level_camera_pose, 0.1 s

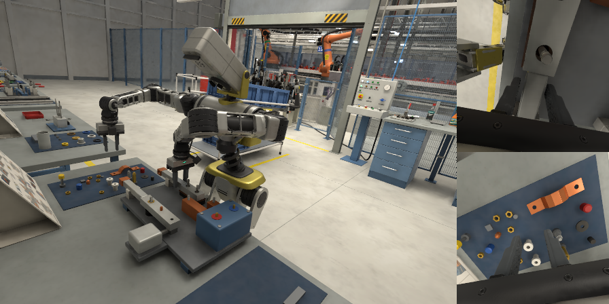R -506 441 1115, 0 100 0, 81 0 58, 36. L -157 517 978, 0 100 0, -70 0 -71, 40. Base. Camera 588, 3 34 94, 99 -10 0
R373610529500600500581500558036 L461629494500600500430500429040 B500500500

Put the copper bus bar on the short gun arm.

L461627494
